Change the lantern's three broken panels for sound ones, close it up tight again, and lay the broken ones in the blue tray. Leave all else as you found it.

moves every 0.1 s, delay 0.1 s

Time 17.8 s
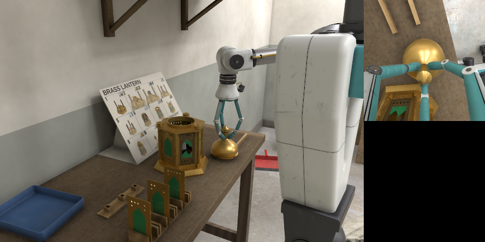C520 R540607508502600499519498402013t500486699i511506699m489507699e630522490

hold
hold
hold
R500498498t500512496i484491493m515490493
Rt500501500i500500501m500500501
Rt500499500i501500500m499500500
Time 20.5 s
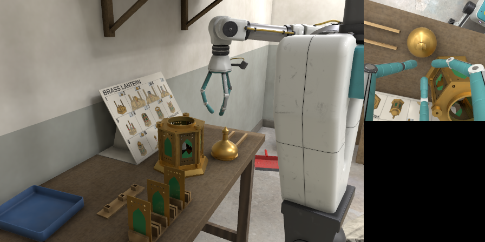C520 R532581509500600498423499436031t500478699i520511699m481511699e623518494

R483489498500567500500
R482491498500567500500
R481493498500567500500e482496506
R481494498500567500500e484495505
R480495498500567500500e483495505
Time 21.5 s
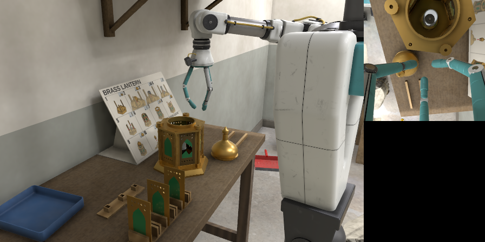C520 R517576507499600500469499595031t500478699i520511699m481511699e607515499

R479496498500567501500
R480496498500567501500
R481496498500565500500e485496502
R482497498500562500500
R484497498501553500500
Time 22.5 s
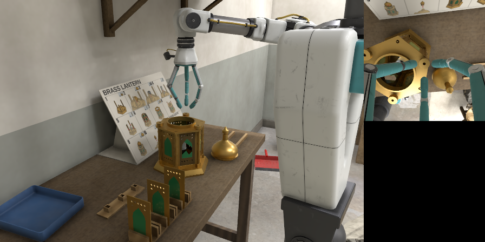C520 R503575506501600502591499541031t500478699i520511699m481511699e594513501

hold
R500507498500499500500
R500515498500498500500
R500521498500498500500
R500520499500498500500
R500513499
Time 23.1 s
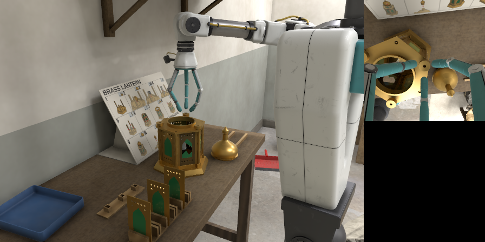C520 R503579506501600502590498543031t500478699i520511699m481511699e594515501

R500506499
hold
R500499498
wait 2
Rt500504500i496498500m503498500
hold
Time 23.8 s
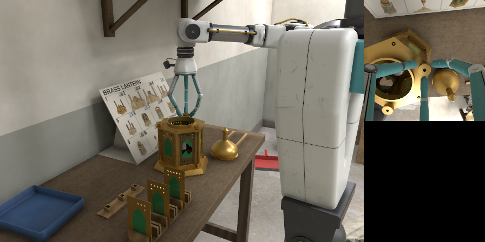C520 R503583506501600502590499544031t500478699i520511699m481511699e595517501

Rt500504500i496498500m503498500
Rt500504500i496498500m503498500
Rt500504500i496498500m503498500
Rt500501500i496498500m504498500
R500499498500487500500t500503499i495497499m504498499
R500499498500463500500t500510496i488493495m512494495
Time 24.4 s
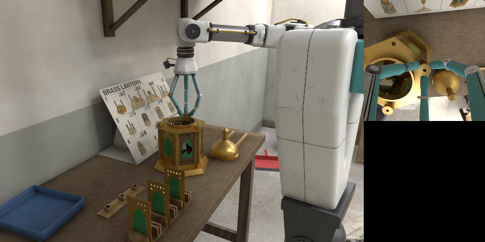C520 R503583506501600502590499544021t500483700i515508700m485508700e595516501

R500499498500441500500t500516494i481489491m519490492e501501500
R500499498500429500500t500514495i483489492m517491493
R501498498500425500500t500510497i488491495m515494495
R501498498500424500500t500511497i486490494m517492494e501500500
R501498498500424500500t500513496i484489493m519491493
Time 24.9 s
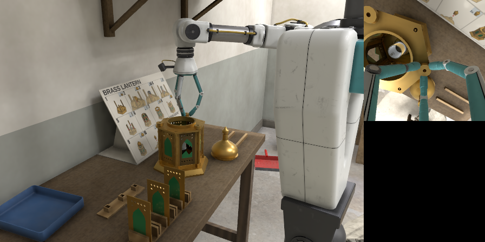C520 R504583506499600502534499594018t500485699i513508699m485507699e594517501

R501498498500424500500t500515495i481488492m521490492
R501498498500424500500
R501498498500424500500e502500500
R501498498500423500500
R501498499500423500500
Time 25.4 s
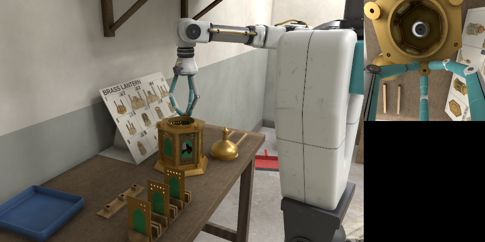C520 R505583507498600500431499572018t500485699i513507699m486508699e595517501

R500498499500423500500e500500500
R500498499500424500500
R500498499500424500500
R500499499500424500500t500512496i485490494m518491493
R500498499500424500500t500509497i487493495m515493494e500500500
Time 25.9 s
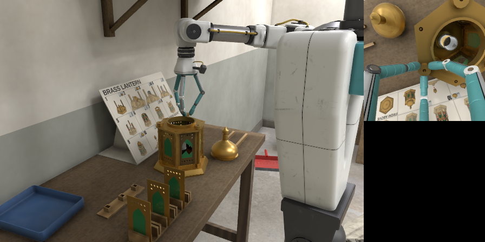C520 R504583508499600498405499470018t500485699i513507699m486508699e595517501

R500498499500424500500t500510497i486493495m516492494
R500498499500424500500t500512496i484491493m518491493
R500498499500423500500t500514495i482490492m520490492e500500500
R500498498501423500500t500515495i481489492m521489491
R499498498501424500500
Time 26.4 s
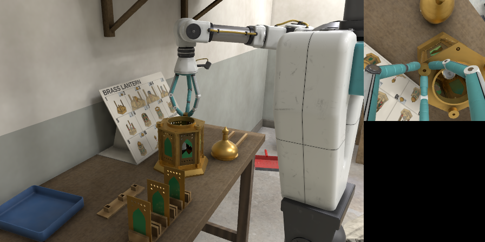C520 R503583508501600498485498401018t500485698i513507699m485508699e595518501

R500498498500424500500i481490492e500500500
R500498498500424500500
R500498498500423500500
R500498498500423501500
R500498498500437500500e500500500
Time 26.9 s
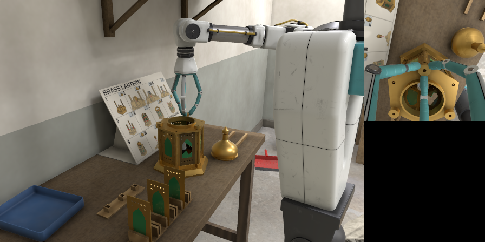C520 R502583507502600500582498443018t500485698i513507699m486508699e595518501

R500498498500461500500
hold
hold
hold
hold
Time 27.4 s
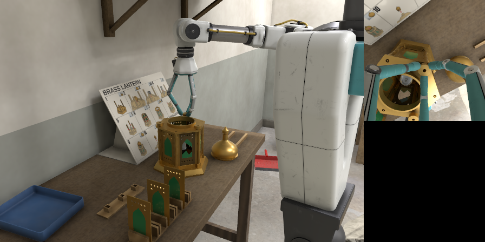C520 R502583506502600501600499496018t500485698i513507699m486508699e594518501

R501498498500502500500t500511497i485493495m516492494
R501497497500507500500t500504499i495497498m505497498
R501496497500528500500t500499500i501500500m499500500
R500496498500550500500t500499500i501501500m499501500
R500495498501567500500t500499500i500502500m498501500e500499500
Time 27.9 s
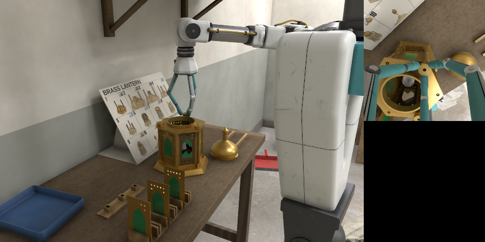C520 R502582506502600501598498479021t500483699i516507699m485509699e595518501

R500496498501573500500t500498500i500502500m498501500e500498500
R500497498500575500500e500499500
R500498499500576500500m499500500
R500498499500576500500
R500498499500576500500i501501500e500500500
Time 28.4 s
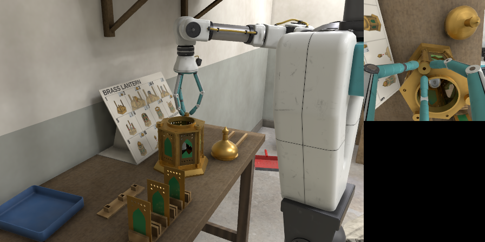C520 R502582507502600499529499404025t500481699i516509699m483510699e595517501

R500498498500576500500t500499500i502501500m499501500
R500499498500576500500t500498500
R500499498500575500500i501501500e500499500
R500499499500575500500
R500499499500576500500
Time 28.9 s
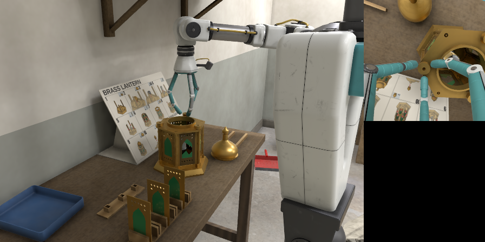C520 R503582508500600498427499431029t500479699i518510700m482510699e595517501

R501499499500576500500e502499499
R501499499500576500500
R500498498500576500500
R500500498500576500500e500499500
R499499499500576500500
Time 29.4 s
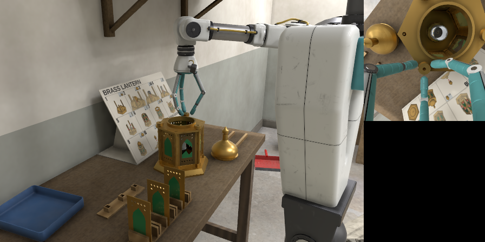C520 R505582507498600499406499535029t500479699i518510699m482510699e595517501

R500498499500575500500
R501498498500575500500
R501498498500575500500e502499500
R500499498500576500500
R500500498500576500500
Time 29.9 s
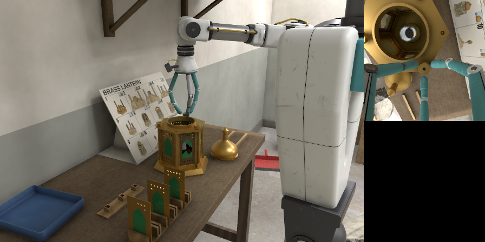C520 R504582506498600501489499599029t500479699i518510699m482510699e595517501

R500501498500576500500e501501500
R500502499500576500500
R500502499500572500500t500499501
R500501499501551500500
R501500498501527500500
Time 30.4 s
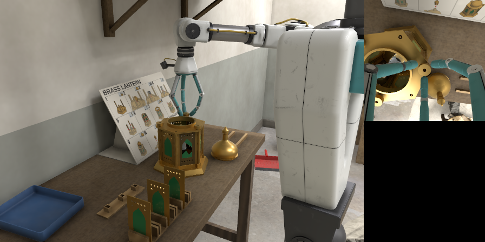C520 R503583506500600501583499556029t500479699i518510699m482510699e595517501

R501499498
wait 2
R500499499500500500500
Rt500506500i496498500m504498500
hold
R500498498t500506500i496498500
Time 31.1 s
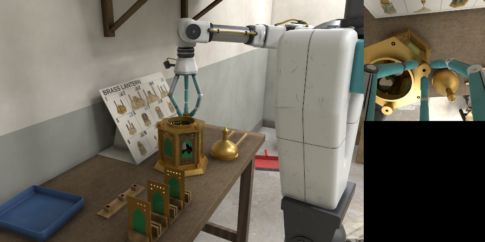C520 R503583506500600502590499544027t500480700i517510699m482510699e595517501

Rt500501500i496497500m499500500e500498500
R500498498500487500500t500505498i495497498m504497498
R500498498500463500500t500509497i490494496m510494497
R500498497500441500500t500510496i489493495m511494496e501500500
R501498497500429500500t500509497
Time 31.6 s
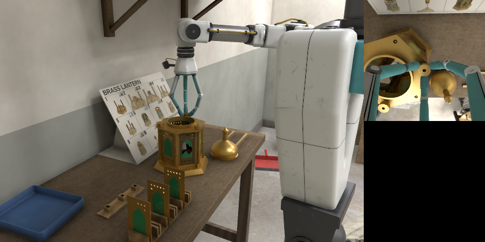C520 R503583506500600502583499556020t500484700i514509699m485508699e595517501

R501498497500425500500m510495497
R501498498500424500500t500510497i488491495m511494496e501501500
R501498498500424500500t500511497i486490495m513492496
R501498499500424500500t500512496i485489494m515491495
R501498499500424500500e501501500
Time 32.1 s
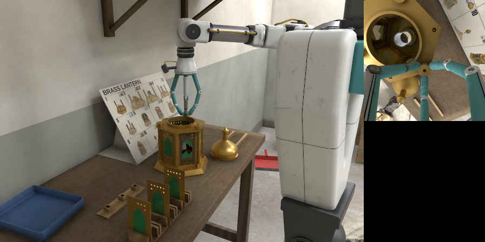C520 R504583506498600501490499600019t500485699i514509699m486509699e595517501

R501498499500424500500
R501498499500424500500m515492494e501499500
R501498499500424500500
R501498499500424500500
R501498499500423500500e500501500
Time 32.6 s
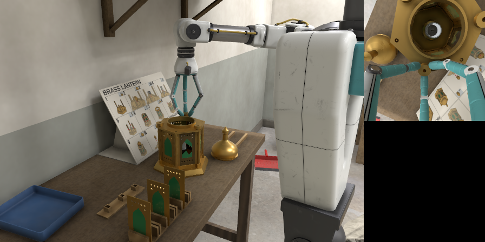C520 R505583507498600499407499535019t500485699i514508699m486508699e595517501

R500498499500423500500
R500499499500423500500
R500499499501424500500e501499500
R500498499501424500500
R499498499501424500500
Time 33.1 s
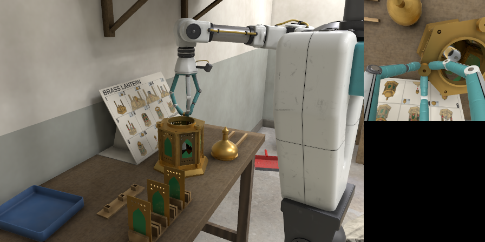C520 R504583508500600498427498432018t500485699i513508699m485508699e595517501

R499498499500424500500
R499498499500423500500e500500500
R499498498500423500500
R499498498500423500500
R499498498500424500500
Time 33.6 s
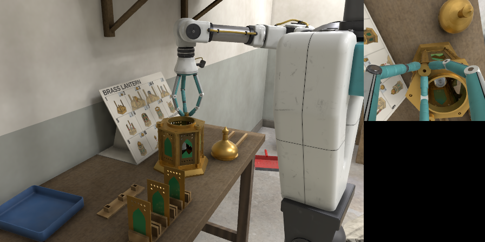C520 R502583508502600499529499404018t500485699i513508699m485508699e595517501

R500498498500424500500e501501500
R500498497500424501500
R500498497500437501500
R500498497500461500500
R501498497500482500500
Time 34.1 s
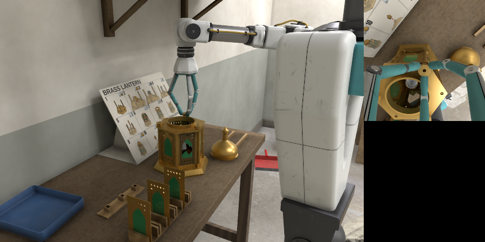C520 R502583506501600501598499481018t500485699i514507699m486508699e595518501

hold
Ri485492494
hold
R500498498500501500500t500509497i488494496m511494496
R501498498500503500500t500503499i496498499m504498499
R501497498500509500500t500499500i501500500m499500500
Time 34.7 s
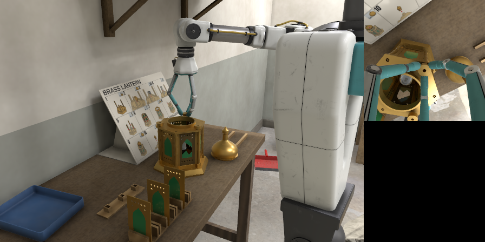C520 R502583506501600501600499497018t500485699i514507699m486508699e595518501

R501496498500529500500t500499500i501500500m499501500e503497499
R500496498500550500500t500498500i501501500m498501500e500497500
R500495498500567500500t500498500i501501500m498501500e500497500
R501497498500573500500t500498500i502501500m498501500e501499500
R500497499500575500500m499500500
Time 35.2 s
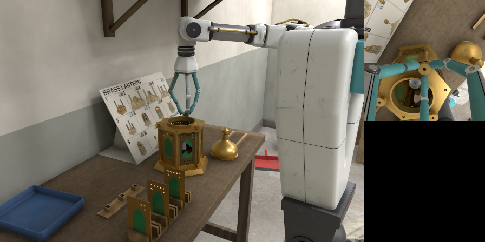C520 R502582506501600500587499451024t500482699i516508700m483510699e595517501

R501498499500576500500t500498500i501501500
R501499498500576499500
R500499499500576499500i500501500e500499500
R500499498500576499500m500501500
R500498498500576500500
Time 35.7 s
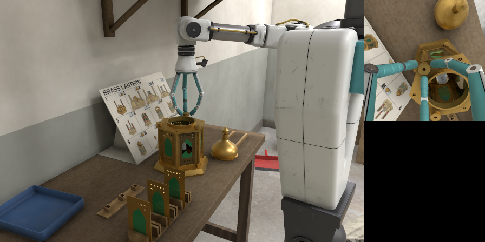C520 R503582508501600499496499400028t500479699i518510700m482510699e595517501

R500498498500576500500
R500499499500576500500e501500500
R500499499500576500500
R500498499500576500500
R501498499500576500500e501499500
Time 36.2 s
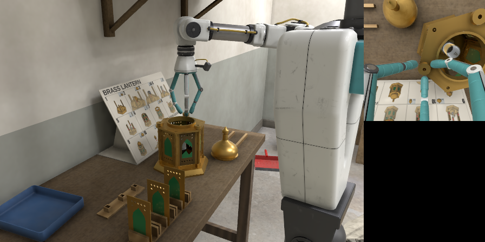C520 R504582508499600498409499459028t500479699i518510700m482511699e595517501

R501498499500576500500
R500499498500575500500
R500499498500575500500i501501500e500499500
R500499498500576500500
R500498498500576500500
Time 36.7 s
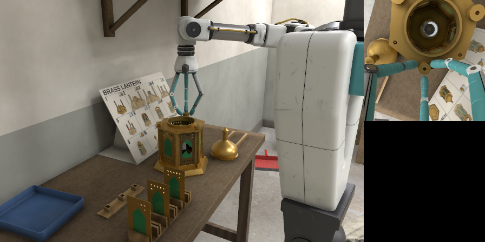C520 R505581507498600499423499563029t500479699i518510700m482511699e595517501

R500498498500576500500e500499500
R500499499500576500500
R500500499500576500500
R500501499500576500500e503499499
R501502499500576500500
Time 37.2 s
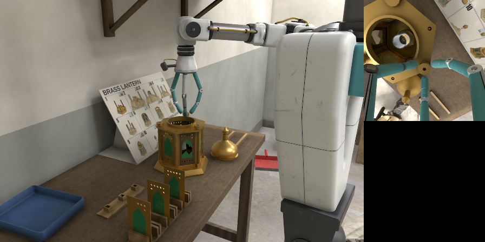C520 R504582506499600501523499597029t500479699i519511700m482511699e595516501

R500502498500572500500
R500502497500551500500
R500500498500527500500
hold
hold
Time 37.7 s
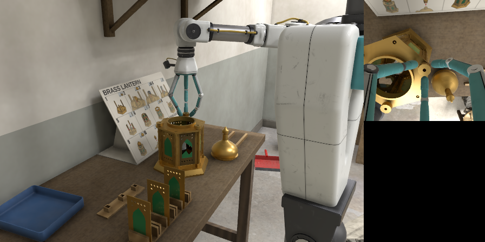C520 R503583506500600501589499545029t500479699i519511700m482511699e595516500

hold
hold
Rt500505500i495497500m503497500
hold
Rt500505500i495497500m503498500
Rt500499500i499499500m504498500
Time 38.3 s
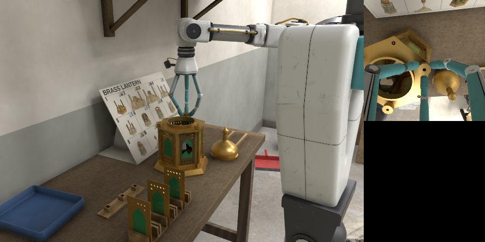C520 R503583506500600501590499543022t500483700i515509700m485509699e595516500

R500499499501487500500t500499500
R500499499501463500500t500504499i495497498m503499499
R500498499500442500500t500509497i489494496m508496496
R500498499500429500500t500511497i488492496m511494496e501500500
R500498499500425500500i489491496
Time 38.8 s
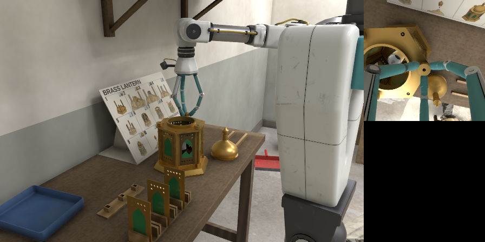C520 R504583506500600502563499577019t500484699i513509699m486508699e595517500

R501498498500424500500t500510497i489490495m512494496
R500498498500424500500t500512496i487489494m513493495
R500498499500424500500t500513496i485488494m514492495e501500500
R500498499500424500500
R501498499500423500500i486488494
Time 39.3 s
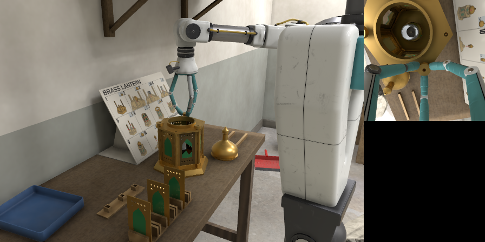C520 R505583507498600500459499591018t500484699i512509699m487508699e595517500

R500498499500423500500
R500498499500424500500e501499500
R500498499500424500500
R500498499500424500500
R500498499500424500500
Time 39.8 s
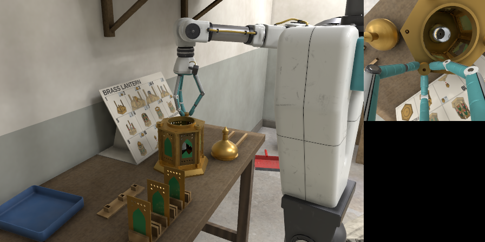C520 R504583508499600498400499503018t500484699i513509699m487508699e595517501

R500498498500424501500e502500500
R500498498500423501500i486487494
R500498498500423501500
R500498499501423500500
R500498499501424500500e499500500
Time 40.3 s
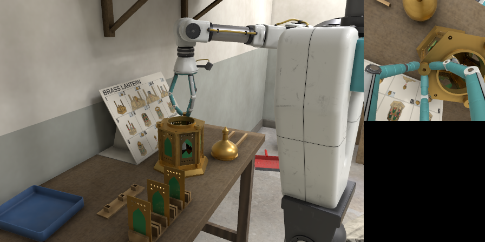C520 R503583508501600497453498412018t500484699i513509700m487508699e595517501

R500498498501424500500
R500498498500424500500
R500498498500424500500i486486493m513490494e501500500
R500498499500424500500
R500498499500423501500
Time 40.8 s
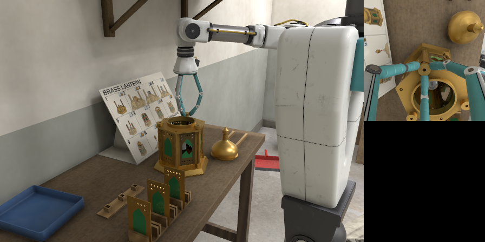C520 R502583507502600499558498419018t500484699i513509699m487508699e594517501

R500498499500423501500e504500499
R500498498500437501500
R500498498501461500500
hold
R500498498500495500500
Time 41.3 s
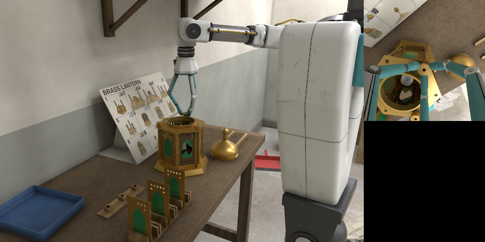C520 R503582506501600501600499494018t500484699i513509699m487507699e595517500

hold
hold
R500498498500502500500t500510497i490489495m510493496
R500498498500507500500t500503499i497496499m503498499
R500496499500528500500t500499500i500501500m499500500
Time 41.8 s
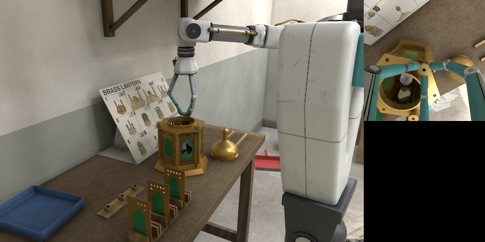C520 R503582506501600501600499495018t500484699i513509699m487508699e595517500

R500495499500550500500t500499500i501501500m499500500
R500495499501567500500t500498500i501501500m498500500e502498500
R500496498501573500500t500498500i502501500m498500500e501497500
R500497498500575500500t500497500i502501500m498501500e502497500
R500498498500576500500t500499500
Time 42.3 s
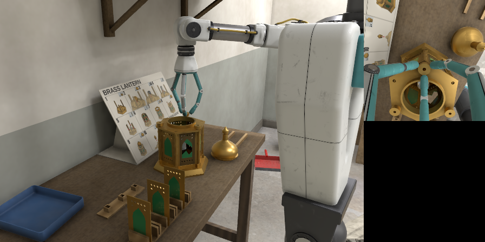C520 R502581507502600500567499426025t500481699i516510700m484509699e595517500

R500499499500576500500t500499500i502501500m499501500
R500499499500576500500m499501500
R500499499500575500500i501500500e502499500
R500499498500575500500
R500498499500576500500
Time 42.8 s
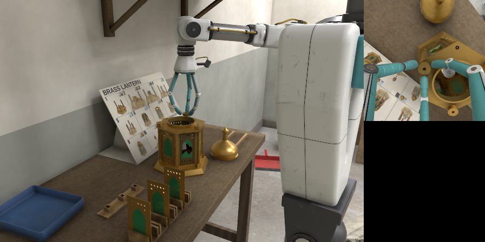C520 R503581508501600499464499407029t500479699i518511700m482510699e595517500

R500498498500576500500
R501498498500576500500e501499500
R501499498500576500500
R501499499500576500500
R500499499500576500500
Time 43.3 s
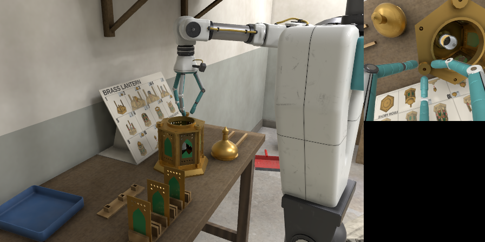C520 R504581508499600499400499491029t500479699i518511700m482510699e595516501

R500499499500575500500e501499500
R500498498500575501500
R500498498500575501500
R501498498500576500500
R501499499500576500500e500499500
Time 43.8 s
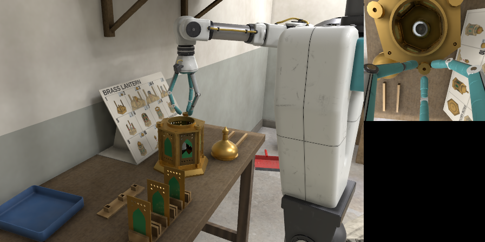C520 R505581507498600500447499585029t500479699i518511700m482510699e595516501

R500499498500576500500
R500500498500576500500
R500501498500576500500
R500502499500576500500e501500500
R500502499500571500500
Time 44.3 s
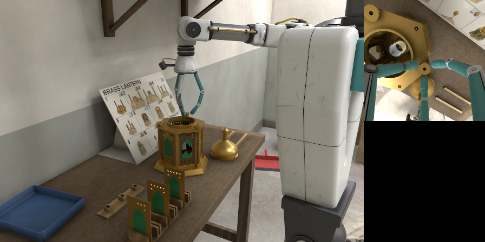C520 R504582506499600501553499585029t500479699i518511700m482510699e595516501

R500501498501551500500
hold
R500499498
R500499499500502500500
hold
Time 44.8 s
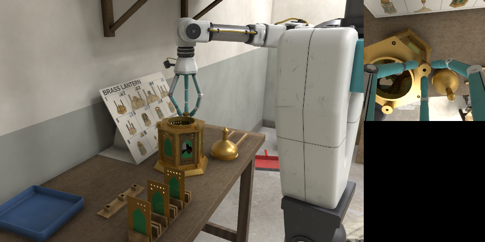C520 R503583506501600502590499544029t500479699i518511700m482510699e595516501

hold
R500498498t500505500i495497500m504498500
hold
Rt500505500i495497500m504498500
Rt500499500i499499500m501500500
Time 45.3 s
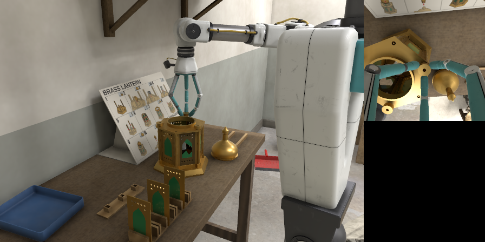C520 R503583506501600502590499544022t500483700i515509700m485509700e595516501

R501499498500487500500t500505498i493495497m506496498
R501499498500463500500t500510497i487492495m512493496
R501498498500441500500t500513496i483490493m516491494e502499499
R500498498500429500500
R500498498500425500500i484489493
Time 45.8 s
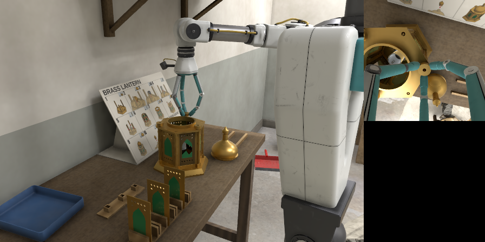C520 R504582506500600502562499578019t500484699i513509700m486507699e595516501

R500498498500424500500m516493494
R501498499500424500500i484488493
R501498498500424500500e503500500
R501498498500424500500
R501498498500424500500
